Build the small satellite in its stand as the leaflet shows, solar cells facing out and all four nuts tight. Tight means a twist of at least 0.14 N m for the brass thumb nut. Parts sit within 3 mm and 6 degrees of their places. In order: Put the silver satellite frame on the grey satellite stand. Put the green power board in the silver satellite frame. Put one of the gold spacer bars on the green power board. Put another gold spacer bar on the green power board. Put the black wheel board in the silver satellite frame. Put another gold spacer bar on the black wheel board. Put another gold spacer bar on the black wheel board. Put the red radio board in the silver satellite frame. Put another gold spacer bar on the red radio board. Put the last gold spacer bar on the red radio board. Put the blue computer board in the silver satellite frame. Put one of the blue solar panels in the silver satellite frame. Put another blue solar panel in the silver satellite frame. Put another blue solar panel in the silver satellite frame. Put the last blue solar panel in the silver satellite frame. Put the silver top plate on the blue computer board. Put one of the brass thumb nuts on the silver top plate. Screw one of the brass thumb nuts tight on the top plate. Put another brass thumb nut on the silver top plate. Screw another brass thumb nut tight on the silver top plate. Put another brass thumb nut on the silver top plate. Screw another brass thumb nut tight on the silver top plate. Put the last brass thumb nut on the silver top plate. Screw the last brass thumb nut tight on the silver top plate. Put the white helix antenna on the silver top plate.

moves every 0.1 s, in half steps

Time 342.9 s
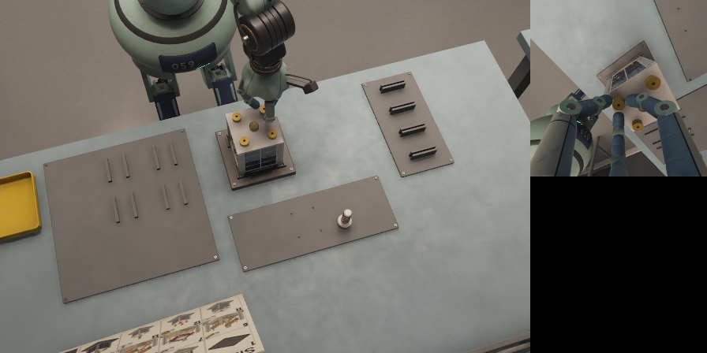C566 R500749401499600500432499427023t500481646i517510646m483510646e462630454

R498500500502388500500
R500500500500386498500t500499500
R500500500500384498500
R500498500500388500500
R500498500500386500500
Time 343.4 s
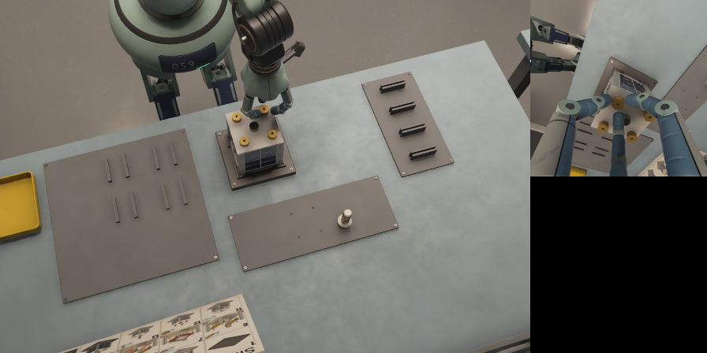C566 R500749401500600500532500405024t500480646i517511646m483510646e461630454

R500500500502386500500
R500500500502386500500
R500500500500386500500
R500500502500384500500
R500500502500388500500
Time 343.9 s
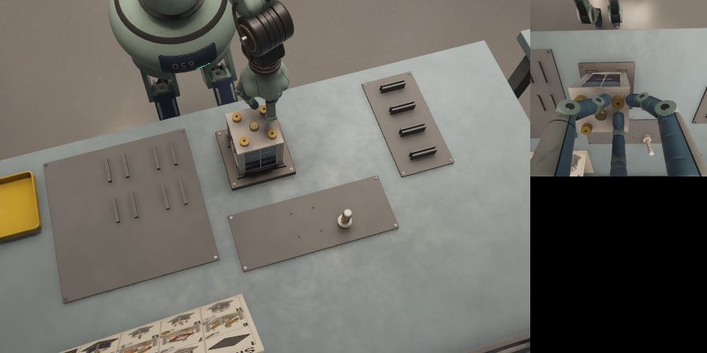C566 R500749401500600500599500485024t500479646i517511646m483510646e462630454

R500500500500388500500
R500500500500386500500
R502500500500386500500
R502500500500386500500
R500500500500388500500
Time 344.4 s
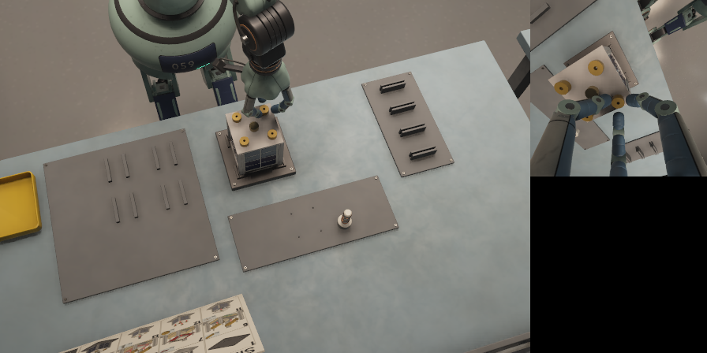C566 R500749401500600500560500580024t500479646i517511646m483510646e462630454

R498500500500388500500
R498504500500386500500
R500508500500392500500
R500510498500416500500
R498510498500444500500
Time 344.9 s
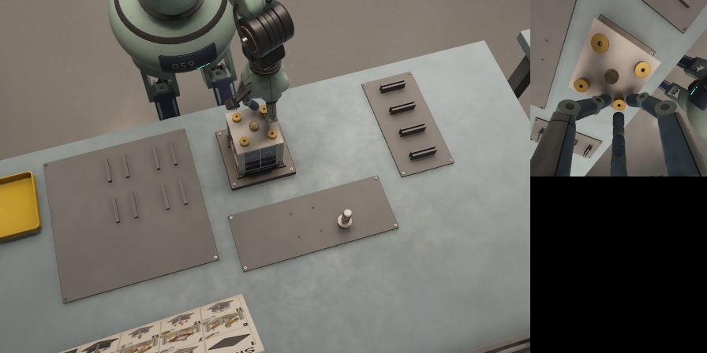C566 R500751401500600500467500594024t500479646i517511646m483510646e462630453

R498506500500472500500
R500502500500490500500
hold
hold
R500500500500504500500t500504500i497498500m504498500
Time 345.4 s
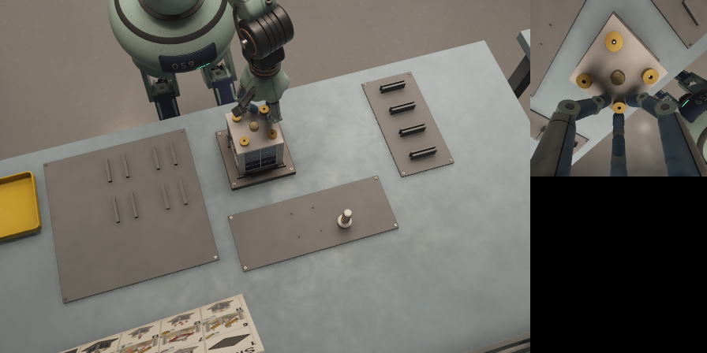C566 R500752401500600500455500589024t500479646i517511646m483510646e462630453

R500500500500506500500
R500500500500506500500t500504500i497498500m504498500
R500500502500510500500t500504500i497498500m501500500
R500500502500518500500t500501500i499499500m502499499
R502500500500532500500t500503498i495497497m507496496
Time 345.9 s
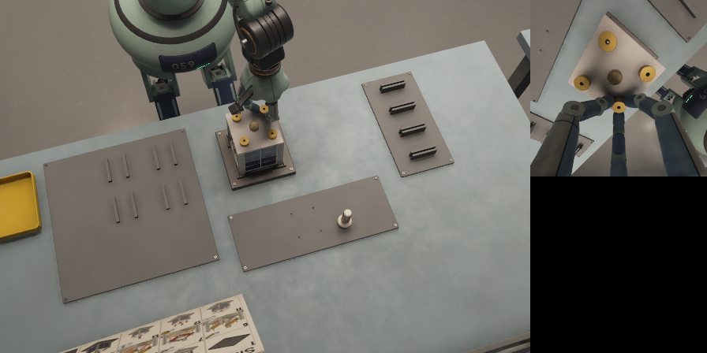C566 R500752401500600500463500593017t500484647i515508647m486509647e462630453

R500500500500564500500t500506496i491495494m511494494
R500500500500594500500t500507497i490495495m510493495
R500498498500606500500t500507497i489495495
R500498498500610500500t500508496i488495494m510493494
R500498500500610500500t500509495i486494493m512492493
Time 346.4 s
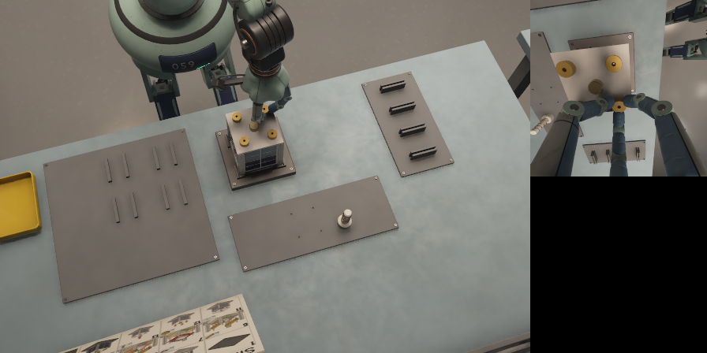C566 R500752401500600500544500590014t500485646i514507646m488507646e462630452

R500498500500610500500i486494492
R500498500500610502500
R500498502500608502500
R500498502500608500500
R500498502500610500500
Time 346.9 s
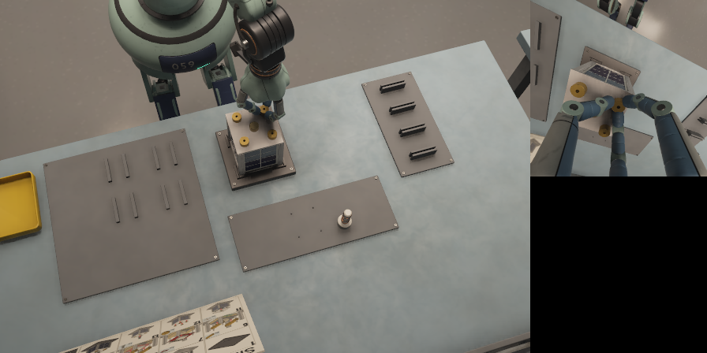C566 R500752401499600500600501507014t500485645i514507645m487506646e462630452

R502498502500610500500
R502498502498608500500
R502498502498608500500
R502500502500610500500
R502500502500608500500
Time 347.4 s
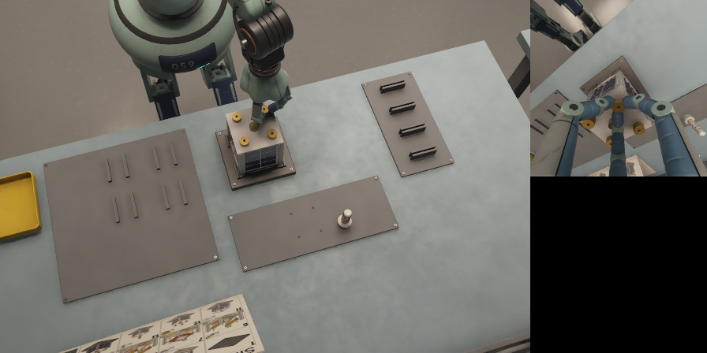C566 R500752401499600500557500418014t500485645i513507645m487506646e462630453

R504498501500608500500t500510496i488494494m513494493
R504498501500610500500
R502500500500608500500
R502500500498608500500
R502500498498608500500
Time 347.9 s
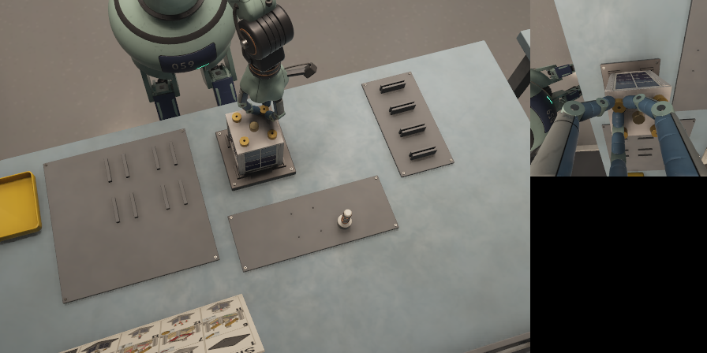C566 R500752401499600500457500410014t500486645i513508645m487507646e462630453

R502498498500608500500
R502498498500610500500
R502500498498610500500i488492493m513493493
R500500498498608500500
R500498498498608500500
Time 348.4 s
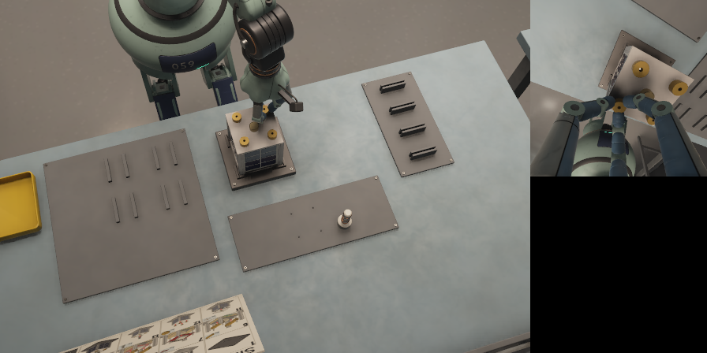C566 R500752401500600500401500490014t500486645i514507646m487507646e462630452

R502498498500610500500
R500500500500602500500
R500500500500592500500
R500498500500556500500
hold
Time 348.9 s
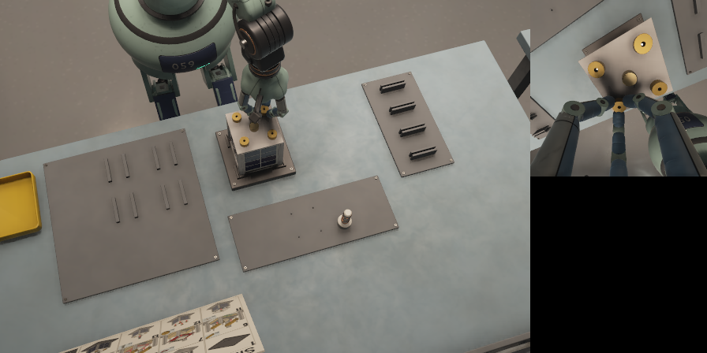C566 R500752401500600501427500568014t500485646i514507646m488507646e462630453

Rt500509495i486494493
hold
hold
hold
hold
R498498500
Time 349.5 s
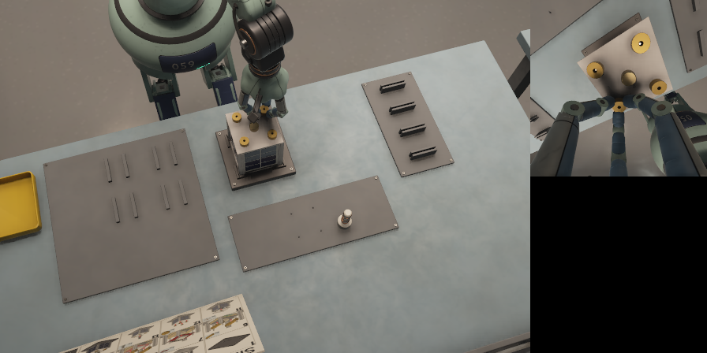C566 R500752401500600501427500568014t500485645i514507646m488507646e462630453

hold
hold
Rt500505498i493497497m506497497
R498498500500494502500t500501500i500500501m501500500
R500496500500484502500t500498500i502501500m498501500
R500494500500468500500t500497500i503502500m498501500
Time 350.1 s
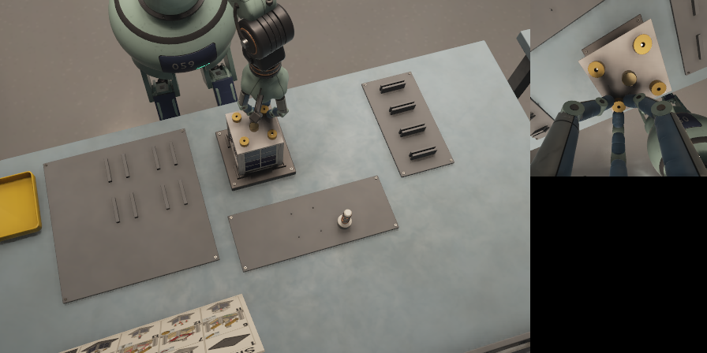C566 R500751401499600500423499564017t500484646i515508647m486508647e462630453

R500490500500434498500t500498499i502501499
R500490500500404498500
R500492500500390500500t500499500m498501500
R500496500500386500500t500499501m498502500
R500498500500386500500t500498501i501501501m498502500
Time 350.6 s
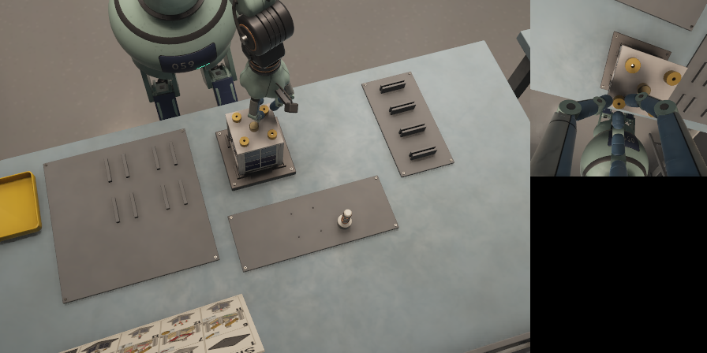C566 R500749401500600500401500483022t500481646i517509646m484509646e461629454

R500500500500386500500
R500500500502386500500
R500502498502388500500
R500500498500388500500
R500500500500386500500
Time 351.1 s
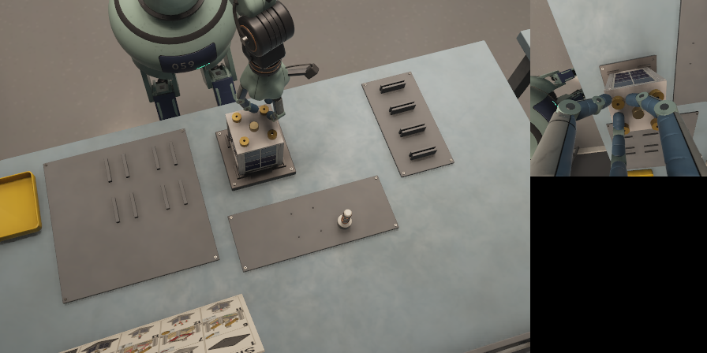C566 R500749401499600500469500405024t500480646i518510647m483510646e462630454

R500500502502388500500
R498500500502388500500
R498500500500386498500t500499500
R500500500500386498500
R500500500500388500500
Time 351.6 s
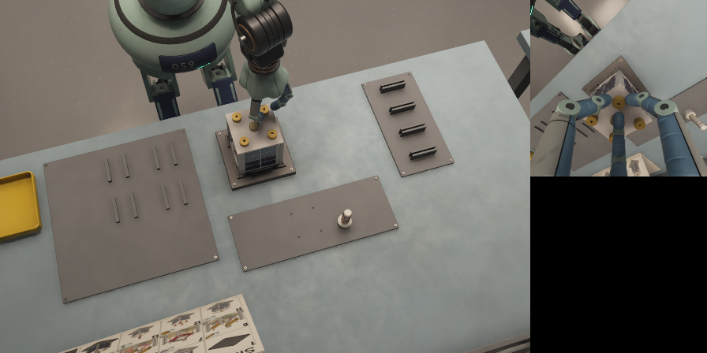C566 R500749401500600500569500427025t500479646i518510647m483510646e461629454

R500500500500386500500
R500500500500386500500
R500500500500388500500
R500500500500386500500
R500500500500386500500
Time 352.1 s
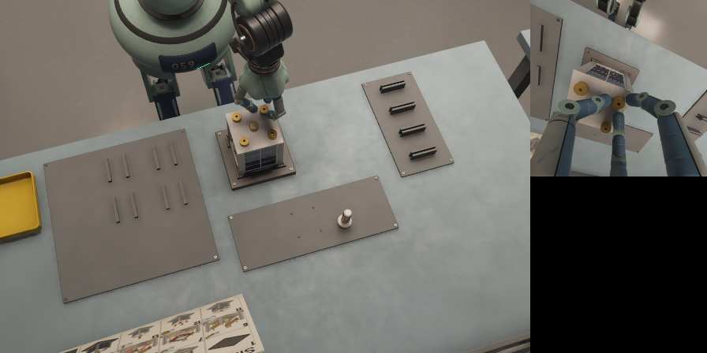C566 R500749401500600500596500526025t500479646i518510647m483510646e461629454

R500498500500386500500
R500498500500386500500
R500500500500386500500
R500502500500388500500
R500504498500386500500
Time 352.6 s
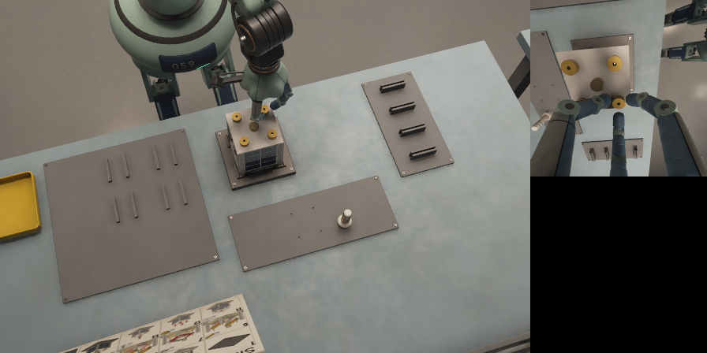C566 R500749401500600500522500598025t500479646i518510647m483510646e461630454

R498508498500392500500
R500512500500418500500
R502510500500444500500
R502506498500472500500
hold
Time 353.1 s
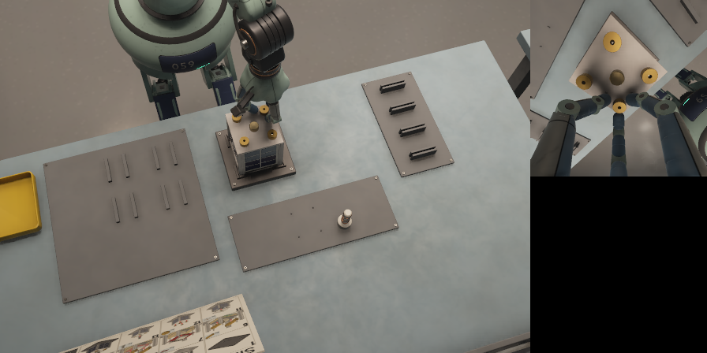C566 R500752401499600500456499590025t500479646i518510647m483510646e462630452

hold
hold
R500500502500502500500t500504500i495498500m504498500
R498500502500504500500
R498500502500506500500t500504500i495497500m504498500
R500500502500510500500t500504500i497498500m504498500
